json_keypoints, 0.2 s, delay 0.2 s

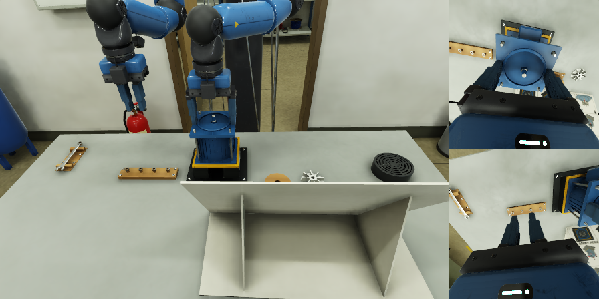R 451 -281 201, 0 0 -100, 0 100 0, 23. L 468 -82 164, 1 0 -100, 2 100 0, 88. Camera 1042 -4 525, -78 -7 -63, -5 100 -6
{"right": {"points": [450.5, -281.4, 320.8, 450.8, -302.9, 200.8, 450.7, -260.0, 200.8]}, "left": {"points": [467.0, -81.5, 283.8, 469.1, -27.8, 163.8, 467.2, -135.4, 163.9]}}

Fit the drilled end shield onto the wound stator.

{"right": {"points": [449.9, -281.4, 321.1, 450.3, -302.8, 201.1, 450.2, -260.0, 201.1]}, "left": {"points": [467.4, -80.5, 282.5, 469.2, -29.9, 162.4, 467.4, -131.5, 162.6]}}
